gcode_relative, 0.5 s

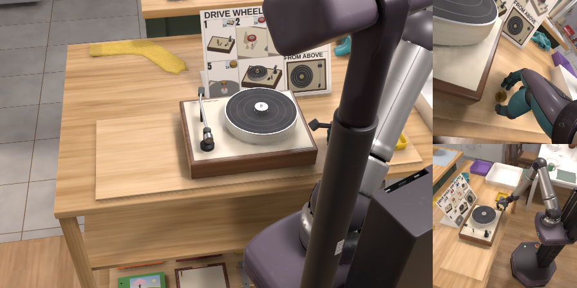R 400 -313 31, 0 0 -100, 84 -54 0, 44, tips 15 18 125, 23 77 126, 6 77 126, -10 40 66, -21 39 60. Base. Camera -392 533 1112, 63 -36 -69, -50 -87 0

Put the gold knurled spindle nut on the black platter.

G91 G1 X-0.3 Y0.0 Z-2.5 A0.0 B0.0 C0.0 S30.3
M100 (thumb) -0.1 10.4 0.0
M100 (index) 0.0 -10.1 0.0
M100 (middle) 0.0 -8.9 -0.2
